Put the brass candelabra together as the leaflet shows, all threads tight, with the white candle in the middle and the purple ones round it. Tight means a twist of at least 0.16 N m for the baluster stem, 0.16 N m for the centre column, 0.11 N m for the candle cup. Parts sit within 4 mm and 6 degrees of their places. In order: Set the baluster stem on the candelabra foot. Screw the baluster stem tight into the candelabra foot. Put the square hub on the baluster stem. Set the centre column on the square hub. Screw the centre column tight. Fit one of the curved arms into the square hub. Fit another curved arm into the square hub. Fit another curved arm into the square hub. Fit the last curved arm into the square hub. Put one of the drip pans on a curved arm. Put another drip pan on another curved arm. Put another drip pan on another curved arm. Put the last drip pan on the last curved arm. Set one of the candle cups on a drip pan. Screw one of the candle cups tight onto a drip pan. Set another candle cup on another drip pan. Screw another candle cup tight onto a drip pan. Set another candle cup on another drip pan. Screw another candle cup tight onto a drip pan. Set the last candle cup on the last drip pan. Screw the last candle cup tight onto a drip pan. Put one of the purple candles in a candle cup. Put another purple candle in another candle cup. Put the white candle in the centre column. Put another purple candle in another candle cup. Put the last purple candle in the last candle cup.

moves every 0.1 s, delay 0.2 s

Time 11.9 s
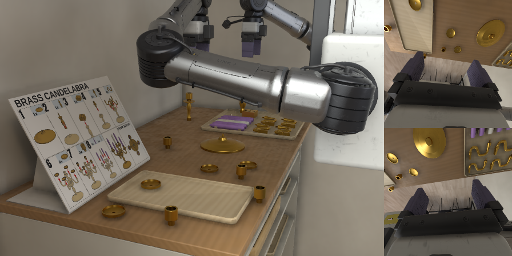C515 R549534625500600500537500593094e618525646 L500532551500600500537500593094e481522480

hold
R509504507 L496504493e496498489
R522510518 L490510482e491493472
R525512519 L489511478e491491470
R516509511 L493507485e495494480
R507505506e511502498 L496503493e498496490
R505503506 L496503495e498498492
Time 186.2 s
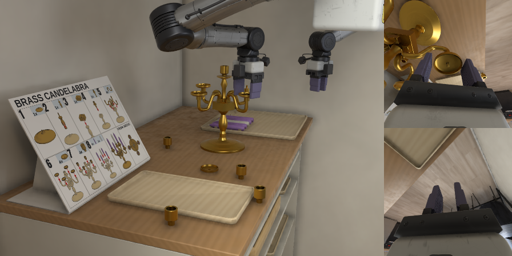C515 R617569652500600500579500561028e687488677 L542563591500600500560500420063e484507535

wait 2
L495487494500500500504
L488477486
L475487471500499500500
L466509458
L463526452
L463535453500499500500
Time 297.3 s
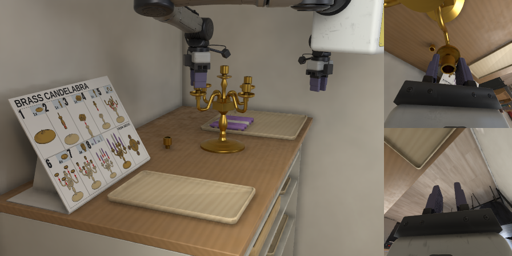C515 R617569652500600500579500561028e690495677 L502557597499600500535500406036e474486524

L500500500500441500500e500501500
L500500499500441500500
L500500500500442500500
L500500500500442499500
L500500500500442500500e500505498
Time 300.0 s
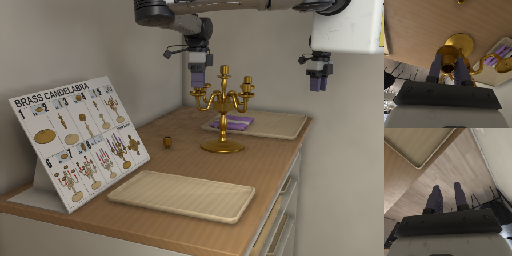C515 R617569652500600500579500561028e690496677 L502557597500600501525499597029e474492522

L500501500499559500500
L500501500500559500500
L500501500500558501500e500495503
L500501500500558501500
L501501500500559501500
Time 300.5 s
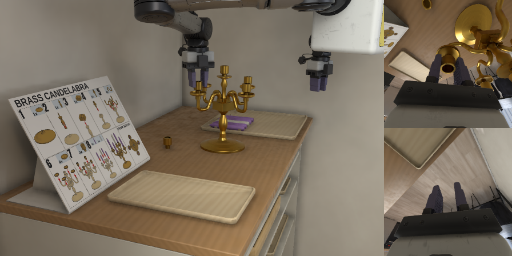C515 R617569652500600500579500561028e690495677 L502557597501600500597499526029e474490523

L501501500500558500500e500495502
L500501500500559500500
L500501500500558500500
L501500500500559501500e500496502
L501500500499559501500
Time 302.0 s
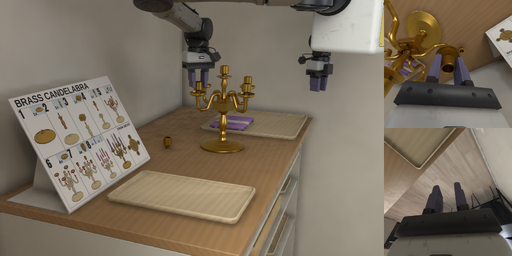C515 R617569652500600500579500561028e690495677 L502557597500600500403500476029e474483525

hold
hold
hold
hold
hold
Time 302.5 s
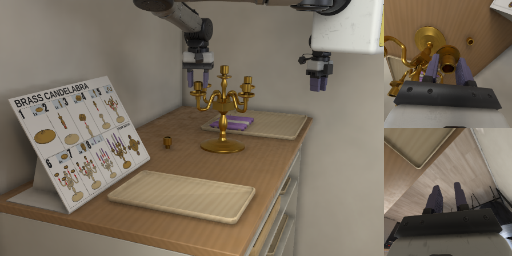C515 R617569652500600500579500561028e690495677 L502557597500600501402500517037e474483525

hold
L500500500500477500500
L500500500500454500500e499500500
L500500499500443500500
L500499500500441500500
L500500500500441500500
L500500500500441500500e500502500
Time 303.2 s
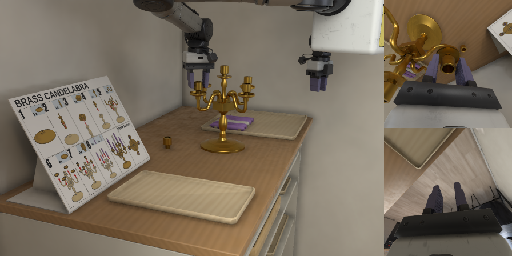C515 R617569652500600500579500561028e690496677 L502557597500600501406500466037e474483525

L500500500500441500500
L500500500500442500500
L500500500500442500500
L500500500500441500500e500502500
L500500500500441500500
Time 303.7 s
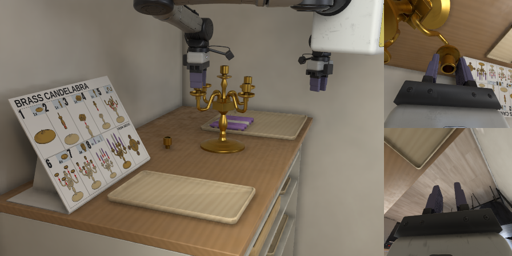C515 R617569652500600500579500561028e690496677 L502557597499600500484500401037e474486525

L500500500500442500500
L501500500500442500500
L501500500500442500500e500504499
L500500500500442500500
L499500500500442499500e500501499
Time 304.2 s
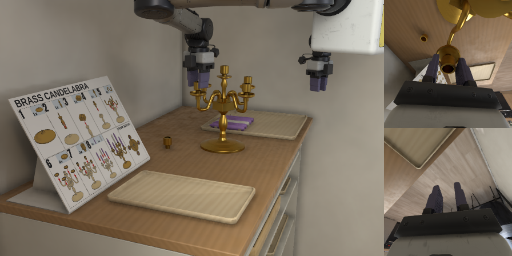C515 R617569652500600500579500561028e690496677 L502557597500600499578500437037e474488524

L500500500500441499500
L500500500500441500500
L500501500500442500500
L500500500500442500500e500503498
L500500500500442500500
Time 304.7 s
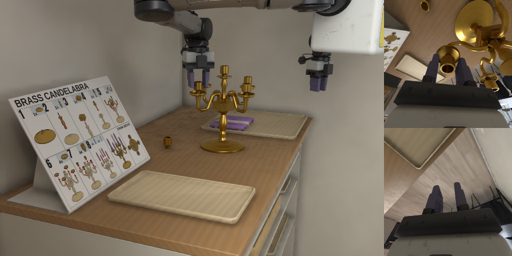C515 R617569652500600500579500561028e690496677 L502557597501600499593500537037e474490523

L500500500500442500500
L500500500500441500500
L500500500500441500500e500503498
L500500500500442500500
L500500500500445500487
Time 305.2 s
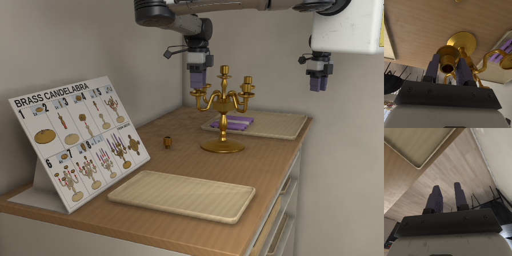C515 R617569652500600500579500561028e690496677 L502557597501600500514500599037e474493522

L500500500500465500500
L500500500500486500500
hold
hold
hold
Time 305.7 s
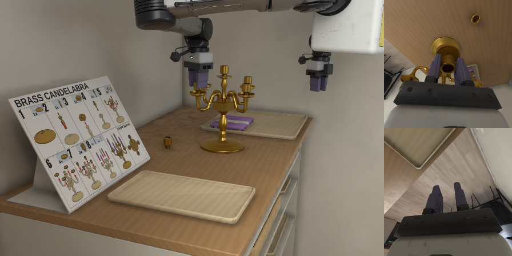C515 R617569652500600500579500561028e690495677 L502557597501600500444500583030e474495522

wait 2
L500500500500524500500
L500500500500547500500e499493501
L500500500500558500500
L500500500500558500500
L500500500500558500500e500495503
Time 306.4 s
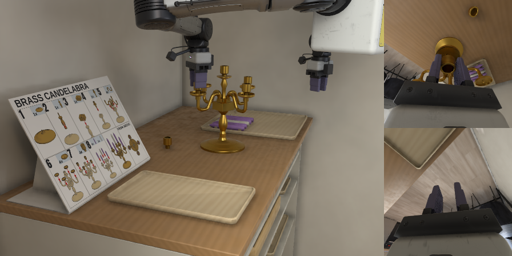C515 R617569652500600500579500561028e690496677 L502557597501600501473500596029e474494522

L500500500500559500500
L500500500499559501500
L500501500499559501500e500495504
L500501500499558501500
L500501500499558500500
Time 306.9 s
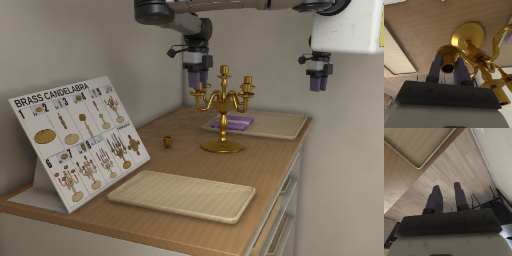C515 R617569652500600500579500561028e690496677 L502557597501600500571499571029e474491523

L500501499499559501500e500495503
L500501499500559501500
L500501500500559501500e500494503
L500501500500558500500
L501501500500558500500
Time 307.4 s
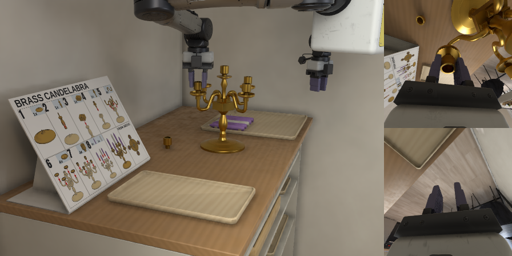C515 R617569652500600500579500561028e690495677 L502557597500600500596500474029e474489523

L501501500500559501500e500494503
L501500500500559501500
L501500501499558500500
L501501500499558500500
L501501500500558500500e500493502
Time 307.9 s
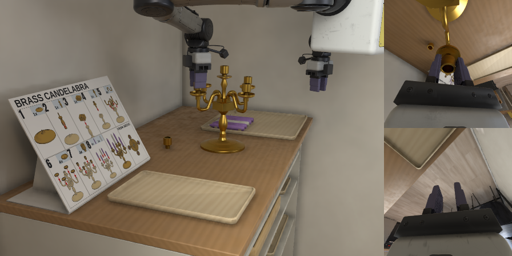C515 R617569652500600500579500561028e690496677 L502557597499600500525500403029e474486524

L501501500500558500500
L501501500499559500500
L500501500499559500500
L500501499499559500500
L500501499499558501500e500496503
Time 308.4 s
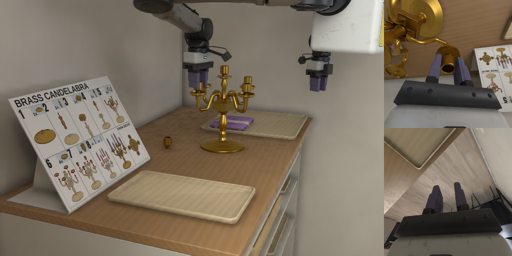C515 R617569652500600500579500561028e690495677 L502557597500600501428500430029e474484525

L500501500500554501514
L500501500500535501508
hold
L500501500499502500500
L500500500500500500500
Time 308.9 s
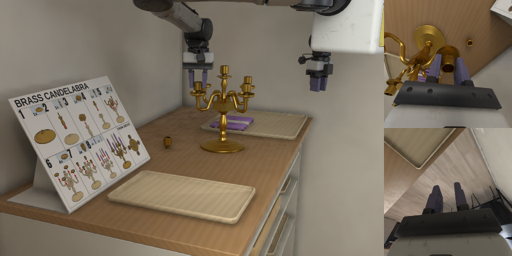C515 R617569652500600500579500561028e690496677 L502557597500600501401500515032e474483525

hold
hold
hold
hold
hold
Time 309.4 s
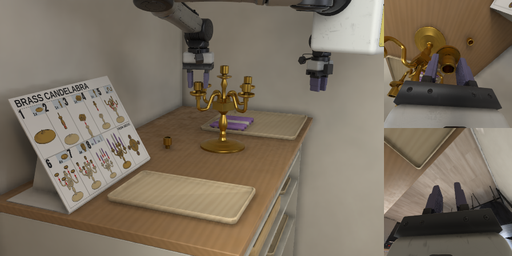C515 R617569652500600500579500561028e690496677 L502557597500600501402500517037e474483525

hold
L500500500500476500500e499499501
L500500500500451500500
L500500500500440500500
L500500500500439500500e500503500
L500500500500439500500
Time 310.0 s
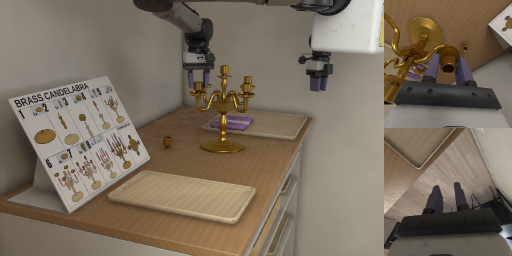C515 R617569652500600500579500561028e690495677 L502557597500600501404500473037e474483525

L500499500500440500500
L500500500500439500500e500503500
L500500500500439500500
L500500500500439500500
L500500500500439500500
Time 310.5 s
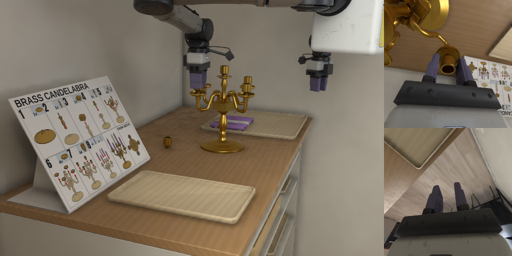C515 R617569652500600500579500561028e690496677 L502557597499600500480500402037e474485525

L500501500500439500500e500504499
L500500500500439500500
L500500500500439500500e500503499
L500500500500439500500
L500500500500439500500e500503499
